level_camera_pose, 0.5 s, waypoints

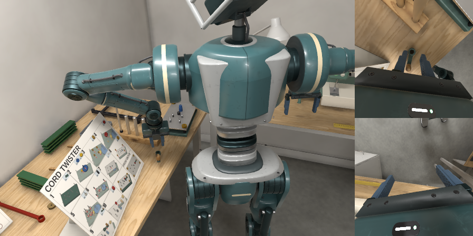R 479 703 1068, 0 100 0, -100 0 -3, 110. L -147 805 1026, -3 98 22, 99 0 12, 34. Base. Camera 869, -4 55 83, 100 7 0
R620676517500600500400500497110 L463701507497598522599500512034 B500500500

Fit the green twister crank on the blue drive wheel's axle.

L462713506497596528599500511034
